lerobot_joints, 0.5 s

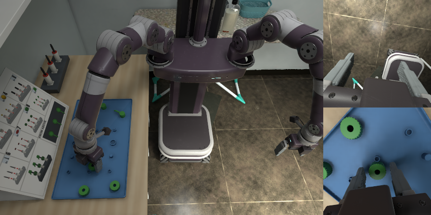R joints 29 47 16 70 0 36 0, 536 -449 829, 15 -8 -99, -48 -88 0, 52. L joints 26 39 30 80 1 30 -27, 451 371 777, 0 0 -100, 0 -100 0, 94. Torso joints 646. Base. Camera 839 -182 1633, -59 0 -81, -1 100 1
{"right_j1.pos": 28.6, "right_j2.pos": 47.5, "right_j3.pos": 16.2, "right_j4.pos": 69.9, "right_j5.pos": -0.1, "right_j6.pos": 36.1, "right_j7.pos": -0.1, "right_grip.pos": 56, "left_j1.pos": 26.0, "left_j2.pos": 38.8, "left_j3.pos": 30.3, "left_j4.pos": 80.3, "left_j5.pos": 0.7, "left_j6.pos": 30.4, "left_j7.pos": -26.7, "left_grip.pos": 100, "t1.pos": 646.1, "forward.pos": 0.0, "left.pos": 0.0, "turn_left.pos": 0.0}

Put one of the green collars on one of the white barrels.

{"right_j1.pos": 28.6, "right_j2.pos": 48.3, "right_j3.pos": 16.5, "right_j4.pos": 69.6, "right_j5.pos": -0.1, "right_j6.pos": 35.2, "right_j7.pos": -0.1, "right_grip.pos": 56, "left_j1.pos": 26.0, "left_j2.pos": 38.8, "left_j3.pos": 30.3, "left_j4.pos": 80.3, "left_j5.pos": 0.7, "left_j6.pos": 30.3, "left_j7.pos": -26.7, "left_grip.pos": 100, "t1.pos": 646.1, "forward.pos": -0.1, "left.pos": -0.2, "turn_left.pos": 0.0}
